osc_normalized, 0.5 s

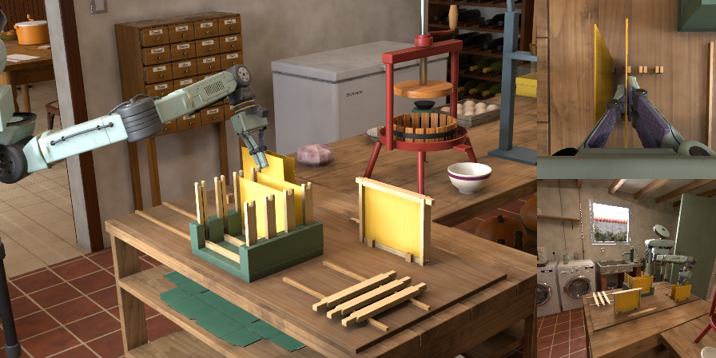R 877 36 948, 22 -36 -91, -87 -49 -2, 1. Base. Camera 578 -2023 1583, 14 94 -31, 99 -16 -5

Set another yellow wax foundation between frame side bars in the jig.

[-0.033, -0.254, 0.521, 0.000, 0.000, 0.000, 1.00, 0.000, 0.000, 0.000]
